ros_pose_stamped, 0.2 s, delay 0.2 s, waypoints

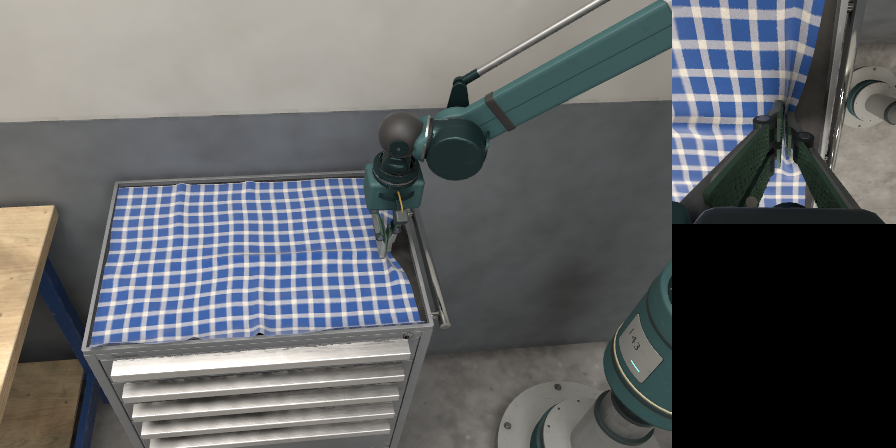R 728 -197 23, 0 0 -100, -100 1 0, 3. Camera 963 621 1014, -10 -66 -74, -99 11 4
pose: {position: {x: 0.7276, y: -0.1968, z: 0.0228}, orientation: {x: -0.705, y: 0.709, z: 0.003, w: 0.001}}
gripper: {position: 0.0027}

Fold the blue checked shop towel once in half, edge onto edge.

pose: {position: {x: 0.7475, y: -0.1989, z: 0.0428}, orientation: {x: -0.707, y: 0.707, z: -0.001, w: -0.003}}
gripper: {position: 0.0058}
